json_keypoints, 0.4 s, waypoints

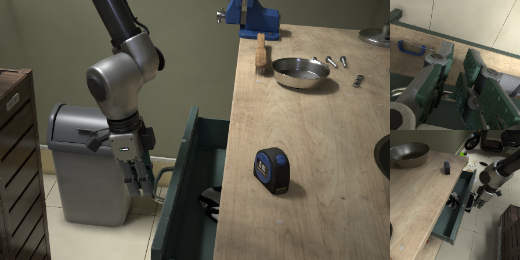R 21 -626 770, 8 -21 -97, 100 2 7, 15. Camera -869 -809 1383, 88 8 -47, 11 -99 5
{"arm": {"points": [11.9, -600.5, 887.2, 3.2, -626.1, 769.0, 38.6, -625.5, 771.6]}}

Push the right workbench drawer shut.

{"arm": {"points": [6.4, -672.3, 874.6, 2.8, -723.8, 764.8, 38.1, -721.9, 768.5]}}
